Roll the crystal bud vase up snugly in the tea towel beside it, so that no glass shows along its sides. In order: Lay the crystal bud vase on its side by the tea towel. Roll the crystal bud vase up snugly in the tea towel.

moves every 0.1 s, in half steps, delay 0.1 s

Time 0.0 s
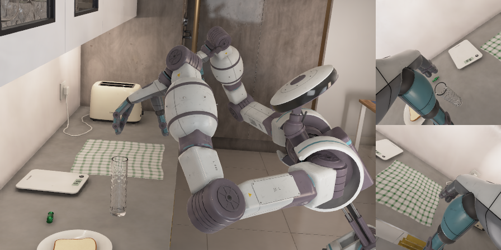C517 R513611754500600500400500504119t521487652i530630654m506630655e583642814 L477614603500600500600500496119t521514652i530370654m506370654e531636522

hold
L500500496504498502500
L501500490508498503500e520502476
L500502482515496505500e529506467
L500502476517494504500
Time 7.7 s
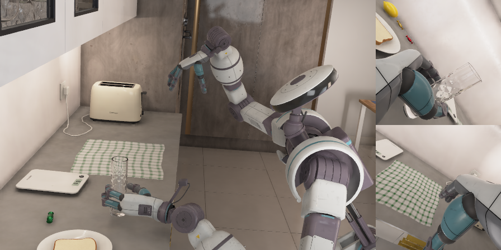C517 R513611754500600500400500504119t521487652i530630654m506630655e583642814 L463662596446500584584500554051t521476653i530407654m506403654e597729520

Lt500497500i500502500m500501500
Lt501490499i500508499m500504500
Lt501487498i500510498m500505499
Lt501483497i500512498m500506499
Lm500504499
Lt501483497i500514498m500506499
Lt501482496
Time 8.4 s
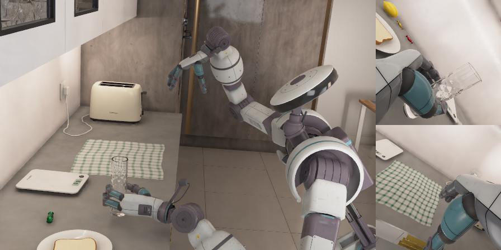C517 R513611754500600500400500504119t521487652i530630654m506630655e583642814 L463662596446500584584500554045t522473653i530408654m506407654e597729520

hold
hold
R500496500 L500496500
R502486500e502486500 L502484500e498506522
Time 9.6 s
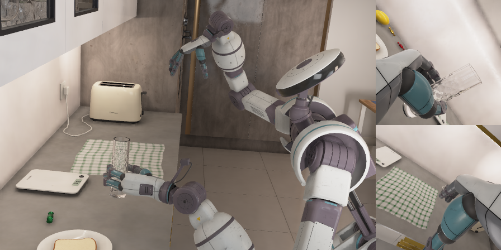C517 R513593754499600500400499504119t521487652i530630654m506630655e582627813 L463644596446500584584500554045t520473653i530409655m506408654e594723532

R500454500e502456498 L500452500e494468521
R500458500e504456500 L500454500e496468521
R500456500e504456498 L500454500e496468521
R500456500e504456500 L500456500e496468522
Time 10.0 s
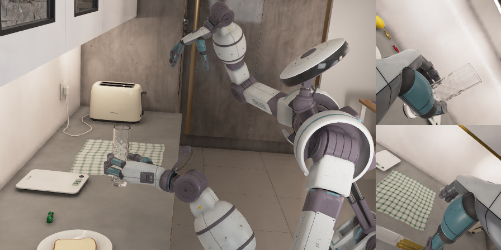C517 R513584754499600500400499504119t521487652i530630654m506630655e583618813 L463635596447500585585500553045t521473653i529409655m506408654e593716537

R500456500e506454499 L500456500e497468526
R500466500e512458501 L500464500e503470528
R498478500e514466503 L500478500e509476527
R498492502500500498500 L500494502e508492523
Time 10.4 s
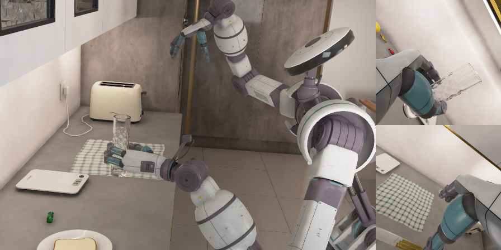C517 R513576754499600500400499504119t521487652i530630654m506630655e584609812 L463627596446500584584500554045t521473653i529409655m506408654e593710542

R498500502
hold
L500496498
hold
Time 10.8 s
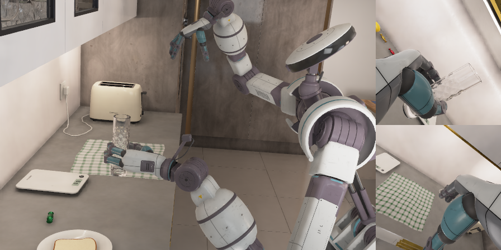C517 R512576754500600500400500504119t521487652i530630654m506630655e585607813 L462627596446500584584500554045t521473653i529409655m506408654e594709545

L502496502
L499496510496500498500
L498496518494502497500
L496496524490502497500
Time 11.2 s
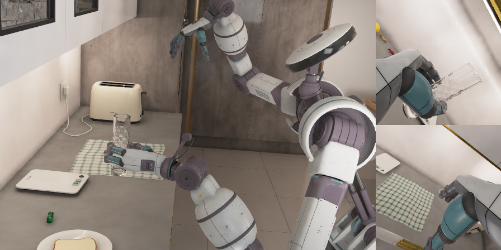C517 R513575754500600500400500504119t521487652i530630654m506630655e585606813 L462627597447502584584501553045t521473653i529409655m506408654e594709545

L497496528488504497500
R502500500 L499496532485504495500
L500496536483504494500
L498494542481506494500
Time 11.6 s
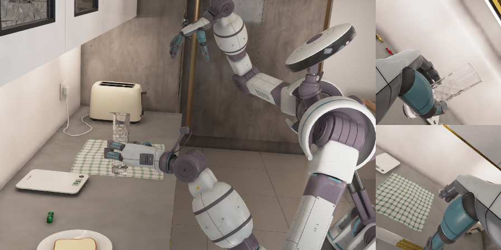C517 R513576754500600500400500504119t521487652i530630654m506630655e585606813 L462627603449511585586503551045t521473653i529409655m506408654e589706543

L499494546481506494500
L499496548479506494500t504482497
L499498552477506494500
L496498557477506494500
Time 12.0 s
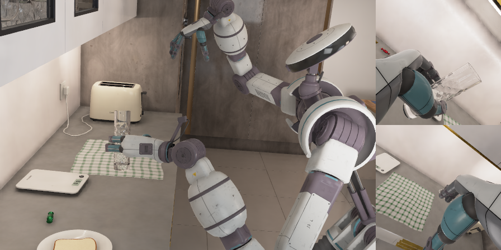C517 R513576754500600500400500504119t521487652i530630654m506630655e585606813 L462628613453525585588506547045t521473653i529409655m506408654e581702541

L496498559477508494500
L494500563475508492500
L496500563475508492500
L496500565475508492500e435460509
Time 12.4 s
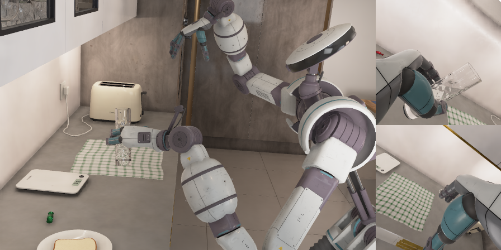C517 R513576754500600500400500504119t521487652i530630654m506630655e585606813 L461629625458541581590509542045t521474653i529409655m506408654e571695542

L497500567475508492500e435458513
L495500569473508493500
L495500571473508493500
L495504573473508491500
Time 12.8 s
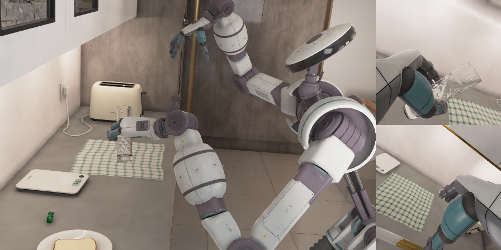C517 R513576754500600500400500504119t521487652i530630654m506630655e585606813 L460630639465557574593512535045t522474653i529409655m506408654e557687545

L493506575473508491500
L492508575471508491500
L492508577471508493500
L494510579471508493500e439452552
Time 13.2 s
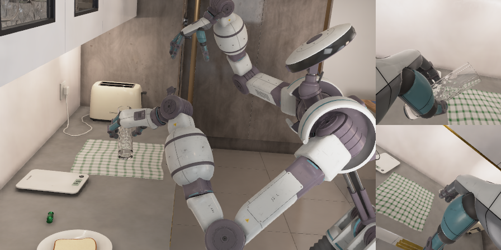C517 R513576754500600500400500504119t521487652i530630654m506630655e585607813 L459633654473573563596512527045t522474653i529409655m506408654e544679554

L494514579471508491500e443452554
L494516577471508491500e448452558
L495516575473508493500e454456561
L495520573473508493500e458460561
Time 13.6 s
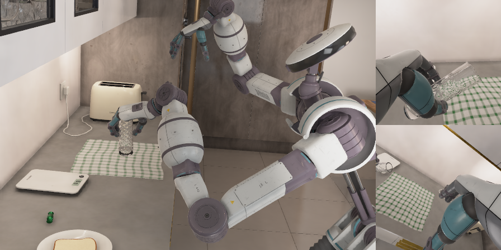C517 R513576754500600500400500504119t521487652i530630654m506630655e585606813 L458637669481586548598510519045t522474653i529409655m506408654e532669566

L495522573473508493500e462462562
L495524573475508492500e466462566
L495524575477506492500e465448554
L495524571479506494500e461428536
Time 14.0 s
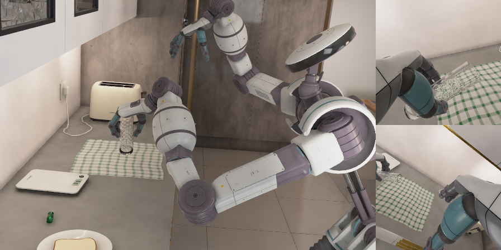C517 R513576754500600500400500504119t521487652i530630654m506630655e585607813 L457643684489594533599508512045t522474653i529409655m506408654e524661579

L495522567479506496500t501482496e460414524
L496524561481506496500e464414524
L496526559483504496500e473434535
L496526557487504495500e485462548
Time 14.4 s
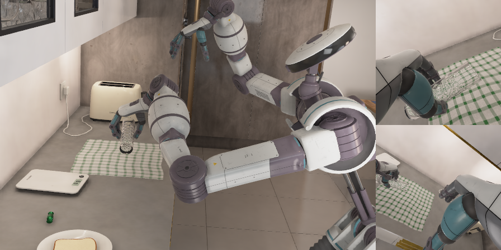C517 R513576754500600500400500504119t521487652i530630654m506630655e585607813 L456649697493598519600506507045t522474653i529409655m506408654e517646586

L498526557489504495500e491482555
L497526553490504497500e495490555
L497530549490504499500e497494553
L496530545492502499500e501496548
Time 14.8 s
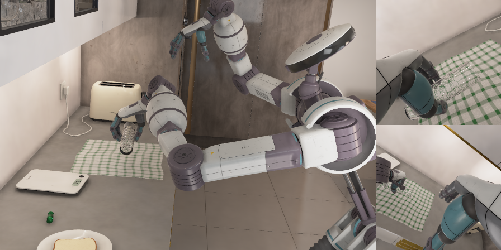C517 R513576754500600500400500504119t521487652i530630654m506630655e585607813 L456655708497599510600503504045t522474653i529409655m506408654e514640597

L498534542492502499500e503498546
L500532540492502499500e502500542
L502532536494502499500e504502538
L499530532494502499500e503504534
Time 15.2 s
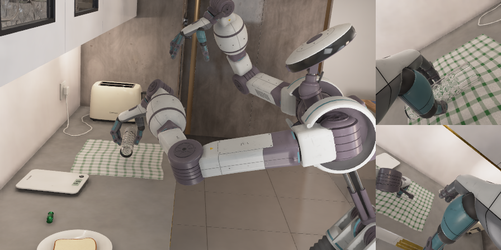C517 R513576754500600500400500504119t521487652i530630654m506630655e585606813 L455662716498600504600502503045t522474653i529409655m506408654e515640607

L499526528e503502530
L498526524496502498500e503502526
L498520520e500486518
L498518518498500500500e497480512
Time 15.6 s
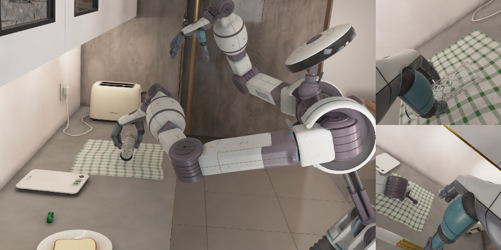C517 R513576754500600500400500504119t521487652i530630654m506630655e585607813 L455668722500600501600500501045t522474653i529409655m506408654e515640613

L499514514498500500500e497480508
L501508508e497488506
hold
hold
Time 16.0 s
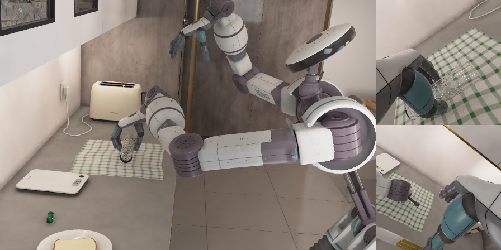C517 R513576755500600500400500504119t521487652i530630654m506630655e585606813 L455671724500600500600500501045t522474653i529409655m506408654e515637615

hold
L502498500e498492498
L502500500498500500500e496482496
L500502500e494476499
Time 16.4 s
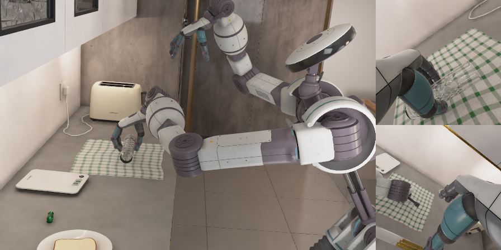C517 R513576754500600500400500504119t521487652i530630654m506630655e585607813 L455671724500600500600500501045t522474653i529409655m506408654e515637615

L500504500496500500500e494476501
L502506502496500500500e494478503
L502506502494500501500t500482496e496478504
L500506500494500501500e497476506
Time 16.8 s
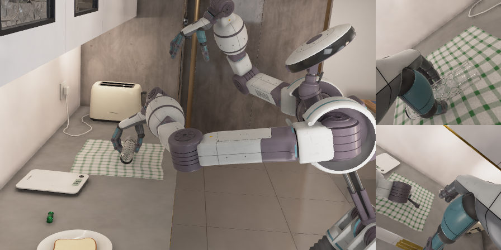C517 R513576754500600500400500504119t521487652i530630654m506630655e585607813 L455673724499600497600501501045t522474653i529409655m506408654e514632615

L498504500494500499500e497474506
L500508500e497478506
L500506502496500500500e497476506
L500504502496500500500e499476506
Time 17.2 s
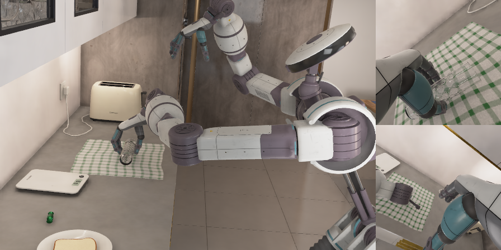C517 R513576754500600500400500504119t521487652i530630654m506630655e585607813 L455675724500600494600500501045t521473653i529409655m506408654e513628616

L500504500496500500500e499478508
L500500500496500500500e499484506
L500502500
hold
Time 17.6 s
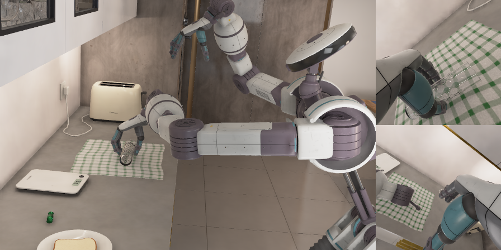C517 R513576754500600500400500504119t521487652i530630654m506630655e585606813 L455676725499600491600501501045t521473653i529409654m506408654e513623617

hold
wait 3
L502500500t502486498i500510499m500504499
Lt501495500i500503500m500501500
L502498500t500501500i500499500m500499500
